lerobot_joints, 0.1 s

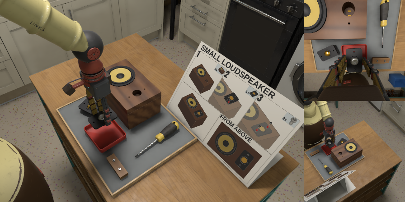R joints 17 -5 37 109 0 39 -4, 440 -122 125, -1 0 -100, -21 -98 0, 55. Torso joints 255. Camera 120 -608 803, 52 43 -74, 64 -77 0
{"j1.pos": 16.7, "j2.pos": -5.5, "j3.pos": 37.0, "j4.pos": 109.1, "j5.pos": -0.2, "j6.pos": 39.5, "j7.pos": -4.4, "grip.pos": 42, "t1.pos": 254.9}

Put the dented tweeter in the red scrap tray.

{"j1.pos": 16.9, "j2.pos": -4.1, "j3.pos": 39.3, "j4.pos": 109.6, "j5.pos": -0.1, "j6.pos": 35.0, "j7.pos": -4.9, "grip.pos": 36, "t1.pos": 255.0}
